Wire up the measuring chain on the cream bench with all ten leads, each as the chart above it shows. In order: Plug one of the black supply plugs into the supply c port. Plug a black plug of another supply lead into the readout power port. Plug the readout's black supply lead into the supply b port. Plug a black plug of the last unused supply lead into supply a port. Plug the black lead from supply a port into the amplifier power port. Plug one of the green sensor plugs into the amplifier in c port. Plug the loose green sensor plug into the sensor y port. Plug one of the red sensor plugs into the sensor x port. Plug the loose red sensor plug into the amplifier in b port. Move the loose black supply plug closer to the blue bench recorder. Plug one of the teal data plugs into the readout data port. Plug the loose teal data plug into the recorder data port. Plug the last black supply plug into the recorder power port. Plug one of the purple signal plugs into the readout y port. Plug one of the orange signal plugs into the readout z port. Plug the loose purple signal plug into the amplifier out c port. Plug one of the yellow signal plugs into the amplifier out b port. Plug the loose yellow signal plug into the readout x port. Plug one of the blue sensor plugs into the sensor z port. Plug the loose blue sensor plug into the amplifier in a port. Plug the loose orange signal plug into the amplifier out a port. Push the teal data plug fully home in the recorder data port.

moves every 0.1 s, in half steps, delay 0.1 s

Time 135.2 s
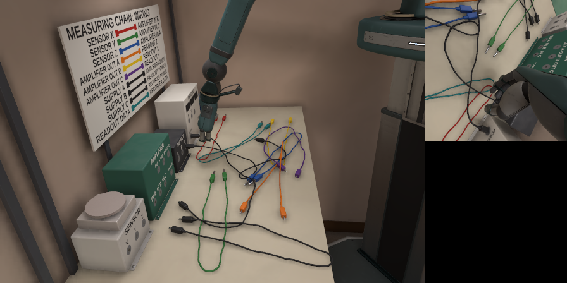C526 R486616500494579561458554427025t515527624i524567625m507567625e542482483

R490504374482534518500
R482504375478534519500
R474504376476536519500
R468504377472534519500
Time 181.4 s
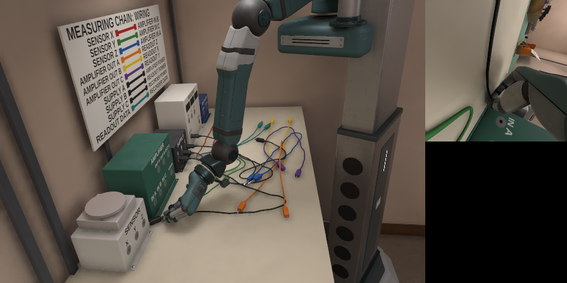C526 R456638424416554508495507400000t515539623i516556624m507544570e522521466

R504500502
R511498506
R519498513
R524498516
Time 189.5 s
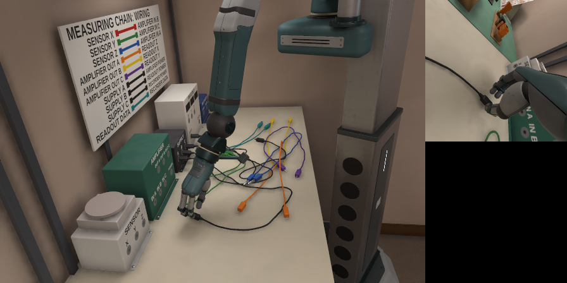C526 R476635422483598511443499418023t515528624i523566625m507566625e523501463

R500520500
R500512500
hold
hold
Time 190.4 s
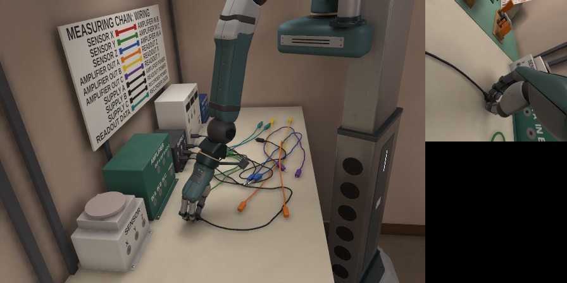C526 R476637422482598511443499418013t515533624i524561626m507560626e523503463

R503504503t500499500i500494500m499497500
Rt501508497i499496498m499496497
Rt502524491i498491495m499490494
Rt504536483i497485493m499485491
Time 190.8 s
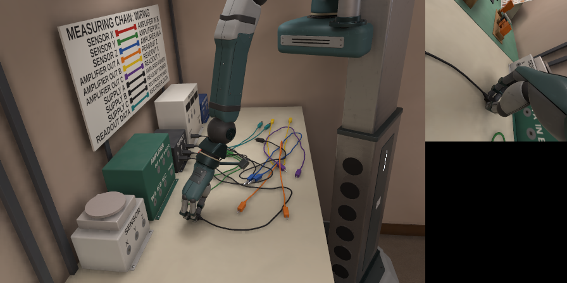C526 R476637422482598511443499418009t515534624i524558625m506557625e523503463

Rt505537481i497483492m499483491
Rt504536482
Rt504535482
Ri496483493
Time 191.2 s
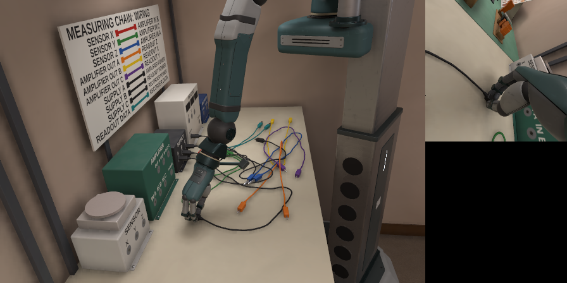C526 R476637422482598511443499418007t516535624i525557625m510557625e523503463

hold
hold
R503482503502500499500
R504458507504498499500
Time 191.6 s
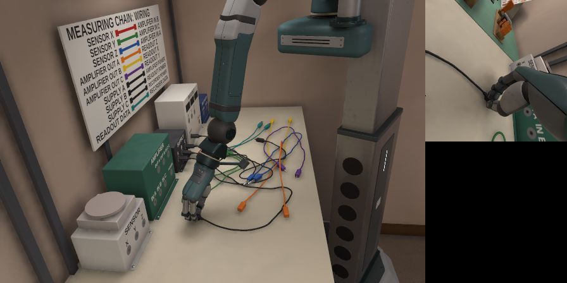C526 R476636422483598511443500418007t516535624i524557625m510558625e523502463

R504430517510494499500t503529486i497487494m496485492
R509414532514488498500t503525490i497489496m496487494
R515412551523482496500t503529487i497487495m495485493
R518422569533476492500t504532485i496485494m496484492
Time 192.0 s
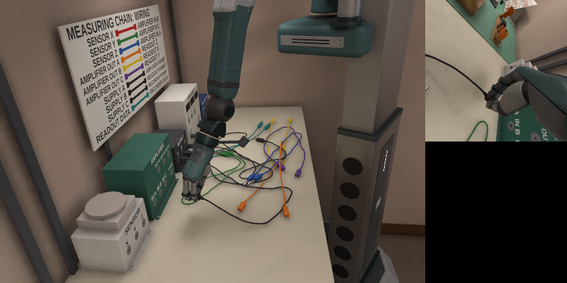C526 R478619429482596521450509414008t516535624i524558625m507558625e524483466

R515446585538470488500t505535482i496482492m498482490
R508474594539466487500
R493506599537468484500
R479528595532472482500t504535482
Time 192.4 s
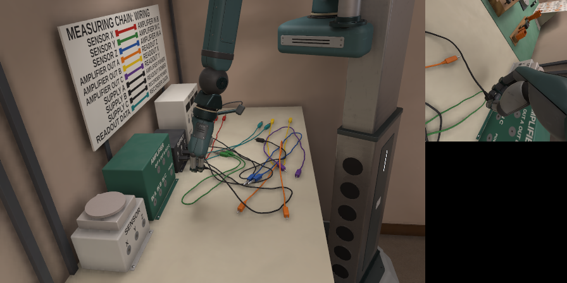C526 R480612449483589542473537411007t517535624i523558625m508557625e522473473

R465544581524480482500
R456552562517488486500
R456552541509496492500
R459546523503502497500
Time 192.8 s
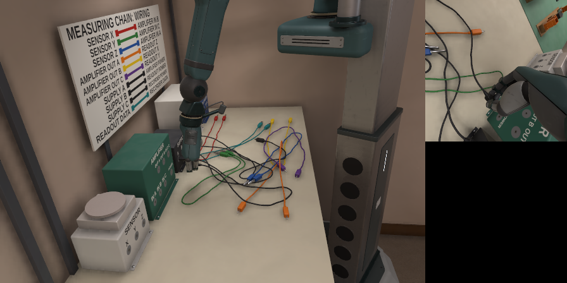C526 R472623463487584552487551415007t517535624i523558625m508557625e514485479

R468536512
R477526507500502500500
R487514503t503532484i498483493m497484491
Rt501525489i498487495m497487493
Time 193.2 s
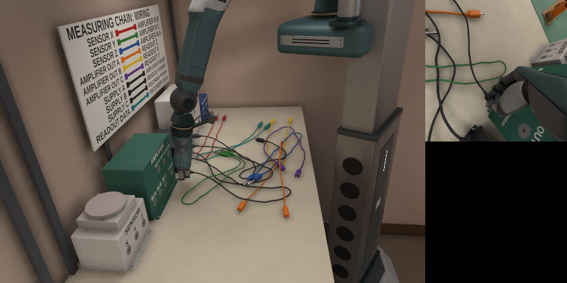C526 R466629465488584553486551415008t517535624i524558625m508557625e512493481

Rt501525490i498488495m497488494
hold
hold
hold
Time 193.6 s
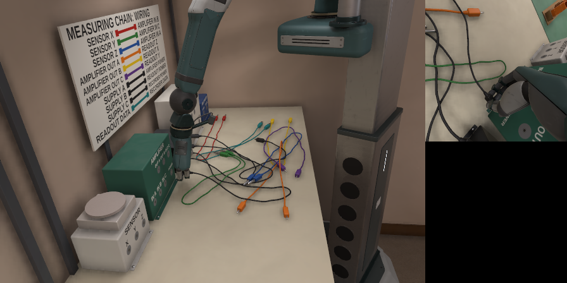C526 R466629465488584553485551415008t515535624i524558625m506557625e512493481

hold
R502498499
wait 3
R493500501
R486500502500498500500
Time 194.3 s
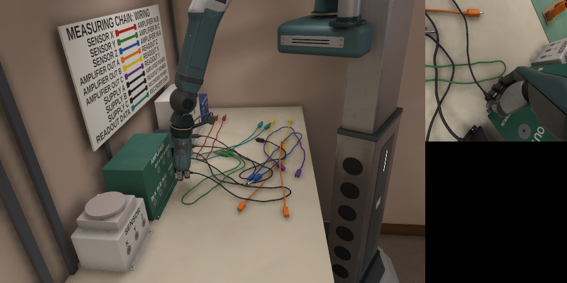C526 R466629465488584553486551415008t515535624i524558625m506557625e512493481

R484500503
R487502503502498499500
R487500501502496499500
R489498502502496499500
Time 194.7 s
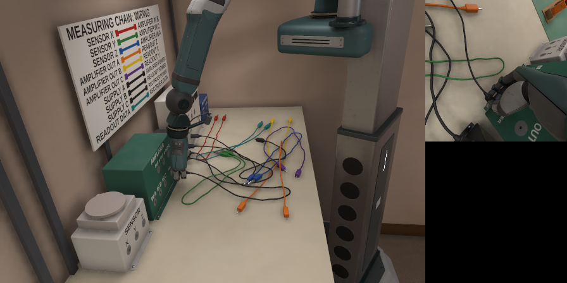C526 R463629465488584553487552416008t515535624i524558625m506557625e511495481

R488498505502498499500
R488500505
R487498503t502527488i497487495m500487493
R484498503t502530486i497485494m499485492
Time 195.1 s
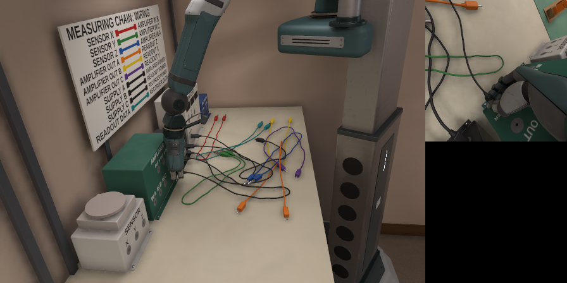C526 R461629465488583554489553416008t516535624i524558625m506558625e511496482

R484498503t502533484i497483493m499483491
R481498503t502534482i496482492m499482490
R479498503
R477498501
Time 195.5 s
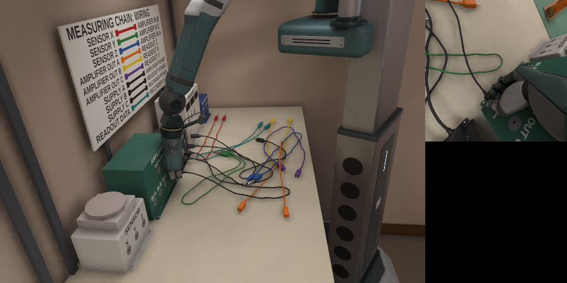C526 R459629466488583554489553416007t518536623i524559625m506558625e511497482

hold
R481496503t502534483
R490496504
R498496501
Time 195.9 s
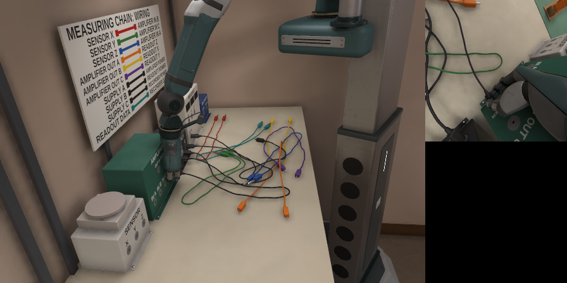C526 R459629466488583555490554416007t518536623i522560625m503557625e511497482

R500498503
hold
hold
R500498506503492495500
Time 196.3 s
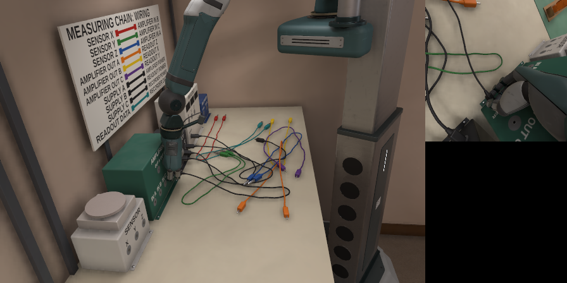C526 R459629466488583554489553416007t517537623i521560625m503557625e511497482

R499498508508482491500
R495498507505486493500
R490496506
R486496505
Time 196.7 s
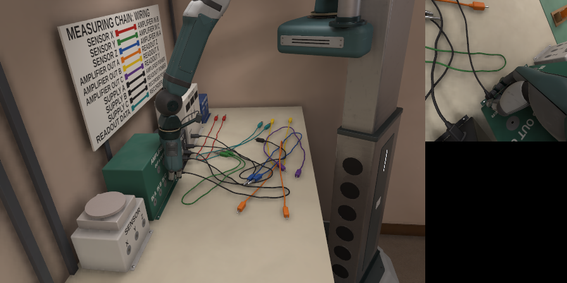C526 R459629466487582556499556417007t518537623i521560625m503557625e511498482

R483498504
R477496504
R474496504
R474496504
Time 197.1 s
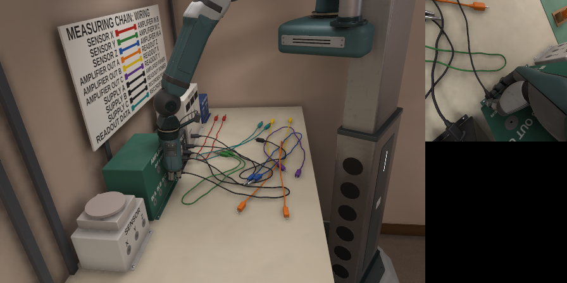C526 R459629466487582557500557418007t518537623i522560625m503557625e511500482

R477496504
R487496503
R495498504
R498498504
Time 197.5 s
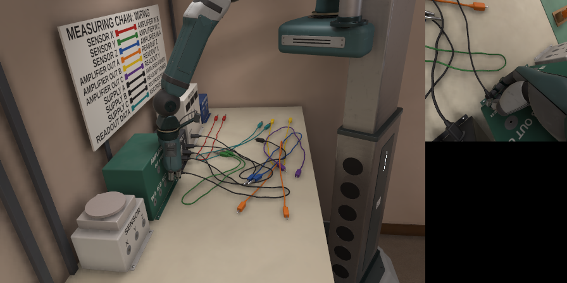C526 R459629466487582556500557418007t518537623i522560625m503557625e511499482

hold
hold
R498498504t502526488i499484494m502486492
R500500503t500509497i500495498m501495498
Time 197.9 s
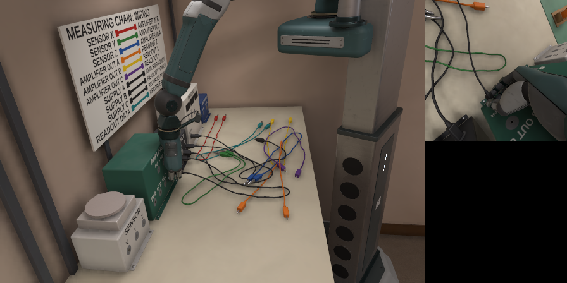C526 R459629466487582556499556417007t518537623i522560625m503557625e511498482

Rt500499500i500501500m500501500
Rt500497500i499503500m499503500
Rt500496500i499505500m499504500
R500500500t499493500i501506500m501507500
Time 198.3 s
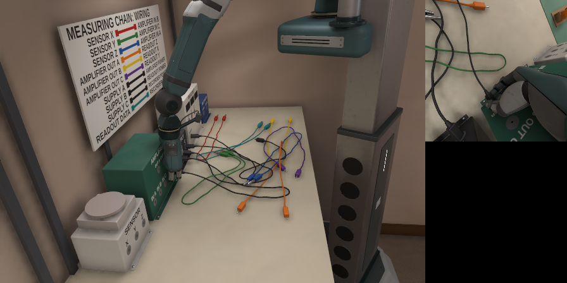C526 R459629466486582556499556417014t518534624i521564626m502561625e511498482

Rt498494500i502503500m502507500
Ri502500500m504506500
R502498499t499499501m503501501
R508488493500498500500t499500501i501499500
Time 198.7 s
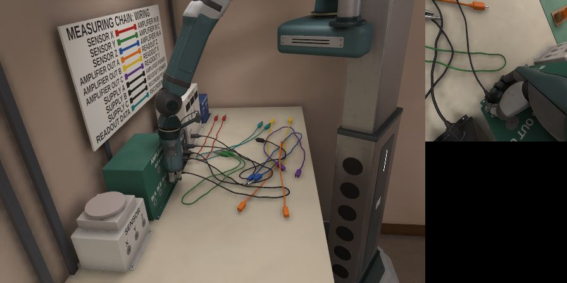C526 R459629466486582556499556417024t516528624i523566626m506568625e511498482

R518476487500496500500t499497501i501502500m500501500
R534464481500494500500t499497500
R551456479498494501500
R566456493495502504500
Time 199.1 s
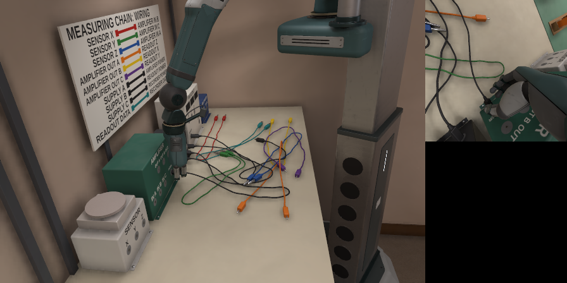C526 R466622462484582555502556417028t515525625i524568626m506569625e514488479

R574464512494514508500
R574478536488528511500
R566492554483540514500
R554502565482546516500
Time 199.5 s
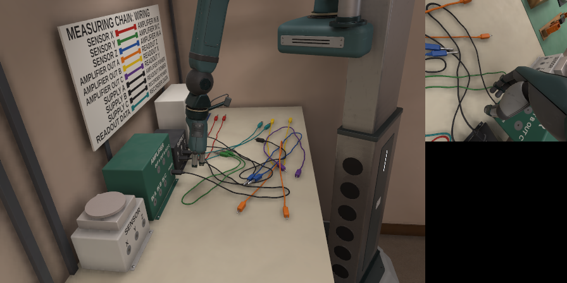C526 R482616469486585550481547414029t515525625i524568626m506569625e517474481

R542504570479548516500
R530504572479550516500
R524506570479550516500
R522506571479550516500
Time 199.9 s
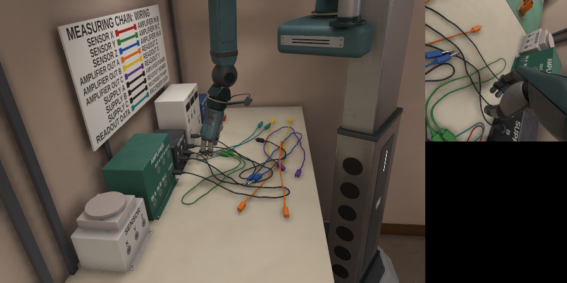C526 R490618483493591540444530422029t515525625i524568626m506569625e514472489

R525506571478550517500
R529508570478550517500
R532512567479546516500
R529520557481540514500
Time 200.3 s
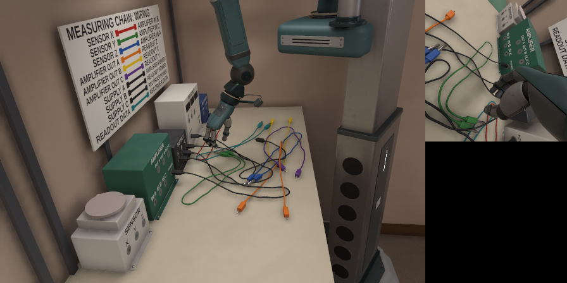C526 R496620497494596526417509445029t515525625i524568626m506569625e509478500

R522526544485532513500
R515530529491520508500
R507530518495510504500
R502518509
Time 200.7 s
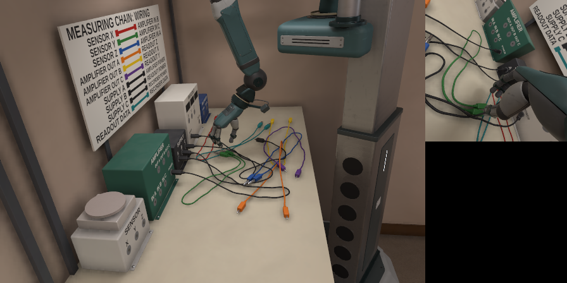C526 R499626503492598518408500460029t515525625i524568626m506569625e505489505

hold
hold
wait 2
R504506502t500498500i500502500m500502500
R508512503
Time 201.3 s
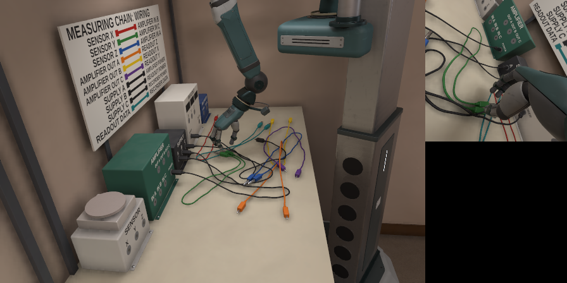C526 R500627504491598519408500460029t515525625i524569626m506569625e505490505

R508514506t500499500
R507512505502500499500
R504506502
R503502500
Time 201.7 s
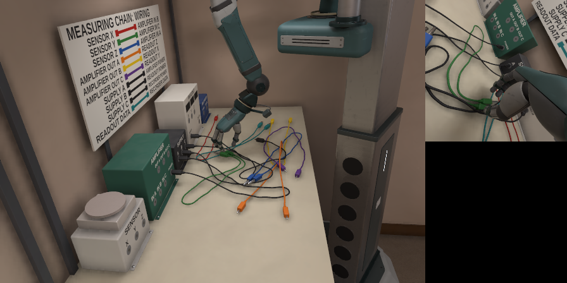C526 R501629505492598519408500460032t515523624i524570626m506571625e505493506

hold
hold
R487506501t500505500i500495500m500495500
R476512503500502500500
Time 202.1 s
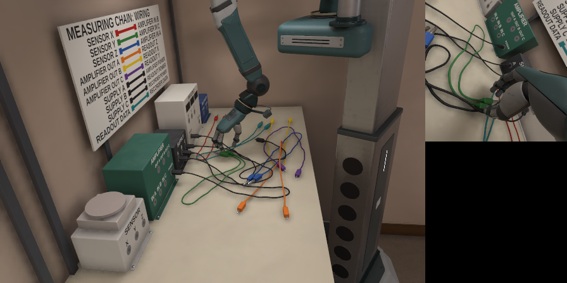C526 R500630505492598519408500460030t515524625i524569626m506569625e505493506

R473516502t500502500i500498500m500499500
R477518501498502501500t501509498i499495499m500496499
R484518500t500501500i500499500m500499500
R496516501t500503499i500498499m500498499
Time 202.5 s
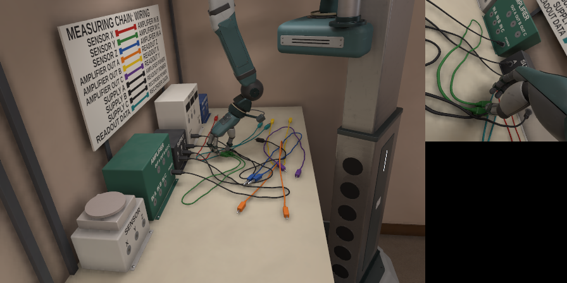C526 R495634505492598519408500462018t516531624i524564625m506565625e504496507

R504510502500500500500t500499500i500501500m500501500
R507508502t500494501i500504500m500504500
R507508502t500489502i500507501m500507501
R508508503t500488501i500507500
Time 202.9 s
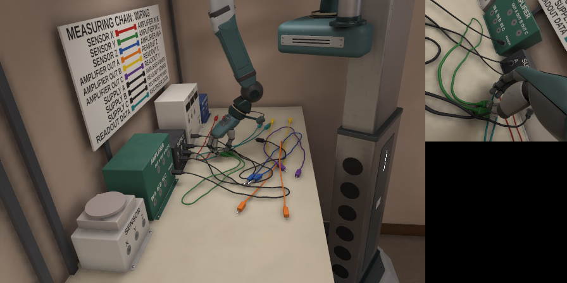C526 R496634505492598519408500462023t513531623i524568625m506569625e504497507

R510508505t503484501i500507500m500506500
R508502503t502488500
R506496500t501491500
R501494502t500503501i500496500m500496500
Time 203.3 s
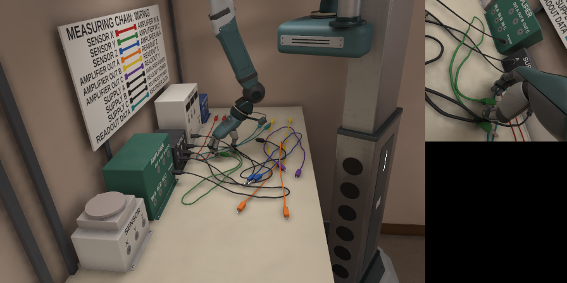C526 R498635506492598519408500462045t516515624i524575625m506575625e504498507

R496496498t500513499m500495499
R492498497t501526495i499490498m500490497
R493500498t500503500i500499500m500499500
R497504500t501510498i499493499m500494499
